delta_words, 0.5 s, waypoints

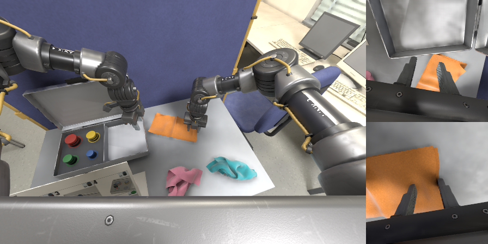R 57 655 390, -4 100 1, 98 4 -18, 42. L -206 537 352, -1 100 0, 5 0 100, 40. Base. Head 0 56. Camera 669, 0 83 56, 100 0 0

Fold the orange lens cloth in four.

R left 4 down 4 away 1 tipleft 1 close 13 L down 1 away 1 tipaway 0 B500500500
